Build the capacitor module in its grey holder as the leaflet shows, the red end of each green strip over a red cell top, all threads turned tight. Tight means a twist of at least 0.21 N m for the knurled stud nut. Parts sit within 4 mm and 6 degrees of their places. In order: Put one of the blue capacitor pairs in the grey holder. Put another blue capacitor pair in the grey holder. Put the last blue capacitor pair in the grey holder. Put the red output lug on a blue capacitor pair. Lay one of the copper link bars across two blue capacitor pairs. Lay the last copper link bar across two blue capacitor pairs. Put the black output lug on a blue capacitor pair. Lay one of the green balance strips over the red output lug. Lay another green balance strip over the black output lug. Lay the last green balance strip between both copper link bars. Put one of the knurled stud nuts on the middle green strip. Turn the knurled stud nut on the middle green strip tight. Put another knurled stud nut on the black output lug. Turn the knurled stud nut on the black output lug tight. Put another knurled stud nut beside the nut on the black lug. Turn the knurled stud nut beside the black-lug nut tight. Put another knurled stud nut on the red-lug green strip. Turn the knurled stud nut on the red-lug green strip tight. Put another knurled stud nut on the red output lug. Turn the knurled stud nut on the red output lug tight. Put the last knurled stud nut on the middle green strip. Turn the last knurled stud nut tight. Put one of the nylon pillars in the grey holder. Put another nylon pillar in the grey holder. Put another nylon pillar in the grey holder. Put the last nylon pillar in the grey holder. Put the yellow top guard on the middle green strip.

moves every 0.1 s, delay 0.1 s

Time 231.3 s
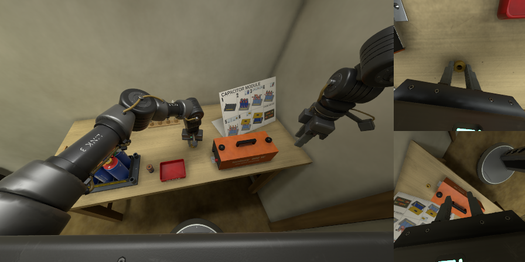C549 R591597323500600500454500411037e638514288 L493667363500600501400500505027e453567327

L488484496500491500500e480486505
L474474492500481500500e462477508
L460468488499470500500
L450466485499462499500
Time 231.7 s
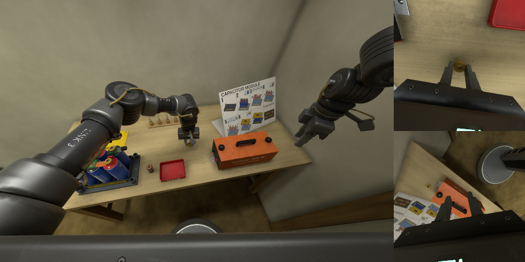C549 R591597323500600500454500411037e638514288 L484658360500600501402500481027e439560329

L446465483499459499500
L446465483499459500500e437476495
L446465483499459501500e444471490
L447465483499459501500e447464486
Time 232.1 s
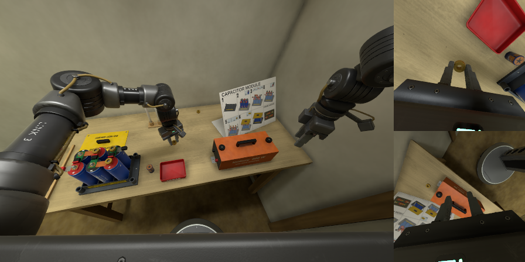C549 R591597323500600500454500411037e638514287 L463645353500600501428501431027e414551327

L447465483499458500500e448467482
L445465483499457500500e448465477
L445464483499457500500e450469474
L445466482499458500500e454468470
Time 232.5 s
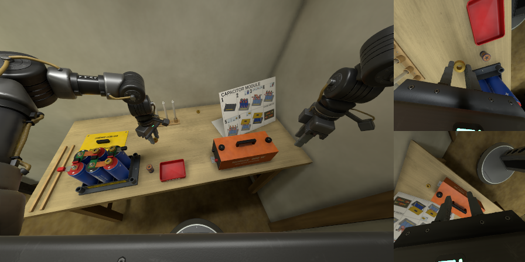C549 R591597323500600500454500411037e638514288 L441630346500600501478501402027e393537317

L446466483499458500500e454472466
L444469482499457501500e454479463
L441475482499455501500e456482460
L438484481499453500500e458488458
